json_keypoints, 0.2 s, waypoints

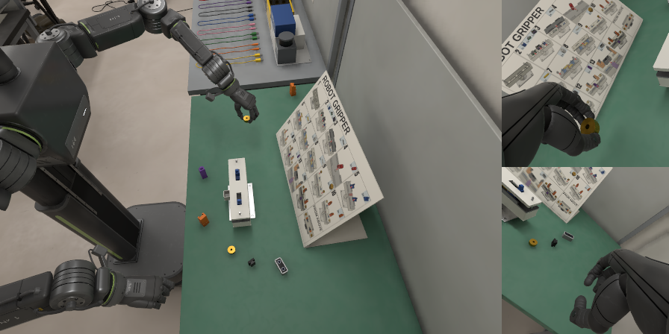R 359 -440 202, 0 0 -100, 100 1 0, 9, tips 15 24 91, 15 54 91, 5 37 62, -8 34 56, -18 33 50. L 600 129 160, 0 0 -100, -90 44 0, 18, tips 13 -23 104, 20 -54 106, 5 -54 105, -9 -36 47, -18 -35 43. Base. Camera 614 -592 912, -2 56 -83, 100 -7 -7
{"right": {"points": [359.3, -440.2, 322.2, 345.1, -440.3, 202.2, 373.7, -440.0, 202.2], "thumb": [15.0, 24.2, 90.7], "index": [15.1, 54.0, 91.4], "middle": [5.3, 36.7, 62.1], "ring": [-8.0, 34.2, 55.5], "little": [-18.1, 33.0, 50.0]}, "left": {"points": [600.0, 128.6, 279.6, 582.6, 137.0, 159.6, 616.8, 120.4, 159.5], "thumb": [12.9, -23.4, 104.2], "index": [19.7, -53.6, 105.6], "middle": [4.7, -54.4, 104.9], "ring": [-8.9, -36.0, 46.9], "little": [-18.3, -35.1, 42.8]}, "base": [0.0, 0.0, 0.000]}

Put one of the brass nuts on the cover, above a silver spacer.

{"right": {"points": [359.3, -440.4, 322.2, 344.9, -440.4, 202.2, 373.8, -440.1, 202.2], "thumb": [15.1, 23.8, 90.7], "index": [15.1, 53.9, 91.3], "middle": [5.3, 36.4, 62.0], "ring": [-8.0, 34.2, 55.6], "little": [-17.8, 33.0, 49.5]}, "left": {"points": [575.3, 46.9, 288.3, 566.2, 54.1, 168.3, 584.1, 39.4, 168.3], "thumb": [13.9, -32.5, 102.2], "index": [19.1, -49.0, 104.3], "middle": [4.6, -49.5, 103.1], "ring": [-9.1, -36.2, 46.6], "little": [-17.9, -34.9, 43.0]}, "base": [0.1, 0.0, 0.000]}
